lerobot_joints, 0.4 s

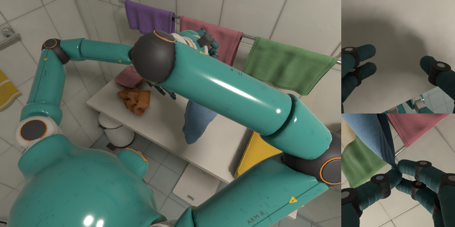R joints 128 56 -46 117 73 -112 26, 424 -89 1384, 89 1 -46, 26 81 53, 0, tips 0 -5 142, 12 7 145, -12 3 144. L joints 101 69 -77 110 -85 61 -39, 507 114 1033, 29 -34 -90, -29 -92 25, 50, tips 0 34 146, 12 -33 147, -12 -33 146. Torso joints 469. Base. Camera 35 -254 1667, 48 37 -79, 58 -81 -2
{"right_j1.pos": 127.5, "right_j2.pos": 56.4, "right_j3.pos": -46.0, "right_j4.pos": 117.3, "right_j5.pos": 72.9, "right_j6.pos": -112.4, "right_j7.pos": 25.9, "right_grip.pos": 0, "right_thumb_x.pos": 0.0, "right_thumb_y.pos": -4.5, "right_thumb_z.pos": 142.4, "right_index_x.pos": 11.5, "right_index_y.pos": 7.5, "right_index_z.pos": 145.2, "right_middle_x.pos": -11.5, "right_middle_y.pos": 3.3, "right_middle_z.pos": 143.8, "left_j1.pos": 101.3, "left_j2.pos": 68.7, "left_j3.pos": -77.5, "left_j4.pos": 110.3, "left_j5.pos": -85.1, "left_j6.pos": 61.3, "left_j7.pos": -39.2, "left_grip.pos": 40, "left_thumb_x.pos": 0.0, "left_thumb_y.pos": 34.3, "left_thumb_z.pos": 145.5, "left_index_x.pos": 11.5, "left_index_y.pos": -33.2, "left_index_z.pos": 146.8, "left_middle_x.pos": -11.5, "left_middle_y.pos": -33.3, "left_middle_z.pos": 146.5, "t1.pos": 469.1, "forward.pos": 0.0, "left.pos": 0.0, "turn_left.pos": 0.0}

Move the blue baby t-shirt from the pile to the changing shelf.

{"right_j1.pos": 127.5, "right_j2.pos": 56.4, "right_j3.pos": -46.0, "right_j4.pos": 117.3, "right_j5.pos": 72.9, "right_j6.pos": -112.5, "right_j7.pos": 25.9, "right_grip.pos": 0, "right_thumb_x.pos": 0.0, "right_thumb_y.pos": 3.5, "right_thumb_z.pos": 138.3, "right_index_x.pos": 11.5, "right_index_y.pos": -2.3, "right_index_z.pos": 141.0, "right_middle_x.pos": -11.5, "right_middle_y.pos": -1.6, "right_middle_z.pos": 141.5, "left_j1.pos": 101.3, "left_j2.pos": 68.7, "left_j3.pos": -77.5, "left_j4.pos": 110.3, "left_j5.pos": -85.1, "left_j6.pos": 61.2, "left_j7.pos": -39.2, "left_grip.pos": 40, "left_thumb_x.pos": 0.0, "left_thumb_y.pos": 34.5, "left_thumb_z.pos": 145.4, "left_index_x.pos": 11.5, "left_index_y.pos": -33.6, "left_index_z.pos": 146.7, "left_middle_x.pos": -11.5, "left_middle_y.pos": -32.9, "left_middle_z.pos": 146.4, "t1.pos": 469.1, "forward.pos": 0.0, "left.pos": 0.0, "turn_left.pos": 0.0}
